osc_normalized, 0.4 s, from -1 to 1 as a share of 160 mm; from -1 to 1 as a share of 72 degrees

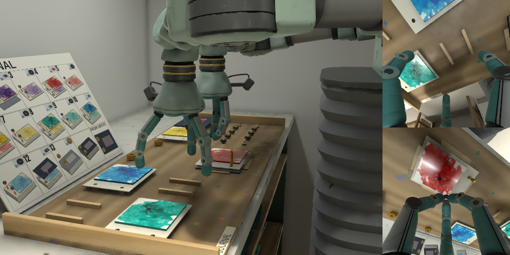R 455 24 85, 0 -1 -100, -1 100 -1, 10, tips 0 -14 146, 11 6 145, -11 6 145. L 458 237 87, 0 1 -100, 0 -100 -1, 130, tips 0 73 147, 63 -36 147, -63 -36 147. Base. Camera 201 937 325, 31 -92 -23, -95 -32 0

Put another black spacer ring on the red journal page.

[0.008, 0.128, -0.081, 0.000, 0.000, 0.000, 0.99, 0.000, 0.000, 0.000, 0.000, 0.000, 0.000, 0.000, 0.000, 0.000, 0.051, 0.508, -0.055, 0.002, 0.003, -0.002, -0.83, 0.000, 0.000, 0.000, 0.000, 0.000, 0.000, 0.000, 0.000, 0.000, 0.000, 0.000, 0.000]
